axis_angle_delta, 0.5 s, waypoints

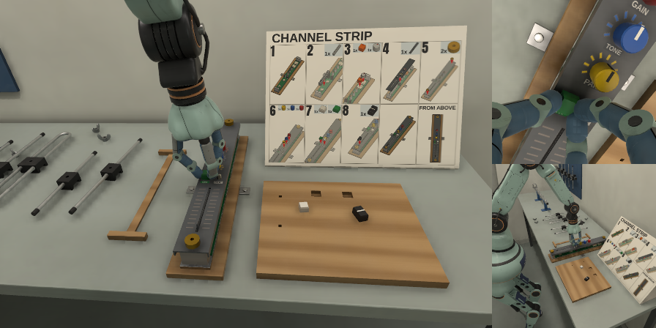R 415 42 59, 6 -8 -99, 27 -96 9, 7, tips 0 -20 148, 6 6 146, -5 6 146. Base. Camera -8 -227 404, 76 34 -56, 38 -92 -5

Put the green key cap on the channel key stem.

position: 0.0 -0.1 0.0; gripper: 2.2; thumb: 0.0 -1.8 -0.1; index: 0.4 -0.1 0.1; middle: -0.6 -0.2 0.2
base: 0.0 0.0 0.0
